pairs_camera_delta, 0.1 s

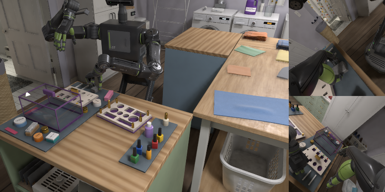R -418 -279 1297, -1 86 50, -32 47 -82, 96, tips 15 -12 123, 21 106 124, 4 106 125, -13 107 122, -28 104 102. L -289 -54 1414, -1 87 50, 78 32 -53, 33, tips 15 -23 124, 24 -71 125, 6 -70 125, -10 -40 60, -21 -40 54. Base. Camera 698, 1 -87 -50

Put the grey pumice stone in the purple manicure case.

R: position x=+0 y=+0 z=+0 | L: position x=+0 y=+0 z=+0 grip=-15 thumb thumb_x=+1 thumb_y=-19 thumb_z=-4 index index_x=-1 index_y=+10 index_z=-2 middle middle_x=+0 middle_y=+10 middle_z=-3 ring ring_x=+0 ring_y=-1 ring_z=-3 little little_x=+0 little_y=-1 little_z=-2
